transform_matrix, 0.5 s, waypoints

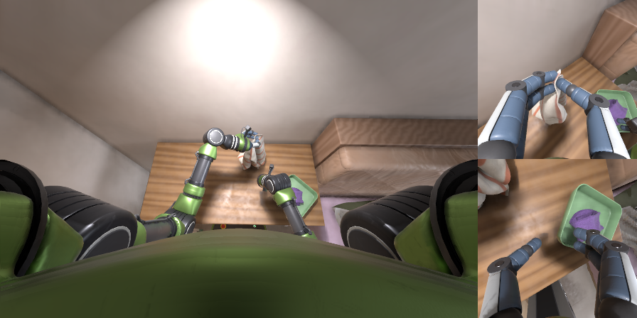R 337 -173 950, 19 -36 -91, -32 -90 29, 49, tips 0 -34 146, 12 33 147, -12 33 146. L 518 -81 1120, 58 -58 -56, -71 -71 0, 0, tips 0 7 143, 12 -8 145, -12 -9 145. Base. Head 0 66. Camera 92 -1 1821, 41 0 -91, 0 -100 0
right matrix: 0.928 -0.320 0.190 0.337 -0.236 -0.901 -0.364 -0.173 0.287 0.293 -0.912 0.950; gripper: 0.049; thumb: 0.000 -0.034 0.146; index: 0.012 0.033 0.147; middle: -0.012 0.033 0.146
left matrix: 0.401 -0.705 0.585 0.518 -0.395 -0.709 -0.584 -0.081 0.827 0.003 -0.562 1.120; gripper: 0.000; thumb: 0.000 0.007 0.143; index: 0.012 -0.008 0.145; middle: -0.012 -0.009 0.145
base: 0.000 0.000 0.000
head: 0.000 1.152

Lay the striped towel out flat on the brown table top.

right matrix: 0.936 -0.341 0.089 0.329 -0.307 -0.913 -0.270 -0.179 0.173 0.225 -0.959 0.944
left matrix: 0.445 -0.712 0.543 0.407 -0.449 -0.702 -0.553 0.033 0.775 0.002 -0.632 0.987; thumb: 0.000 -0.011 0.133; index: 0.012 0.007 0.138; middle: -0.012 0.007 0.138
head: 0.001 1.151
